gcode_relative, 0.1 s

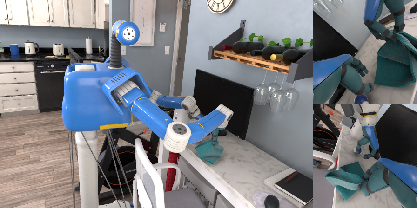R 553 -286 1040, -5 -7 -100, 51 85 -9, 2, tips 14 36 125, 20 52 126, 4 53 126. L 571 -143 1010, 4 -1 -100, -97 25 -4, 33, tips 15 -23 124, 21 -70 125, 4 -71 125. Base. Camera -120 -1244 1654, 30 89 -35, 95 -30 6

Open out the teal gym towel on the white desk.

T1 G91 G1 X0.0 Y0.0 Z0.0 A0.0 B0.0 C0.0 S0.0
T2 G91 G1 X4.3 Y-3.3 Z-12.7 A0.2 B-0.1 C0.7 S32.3
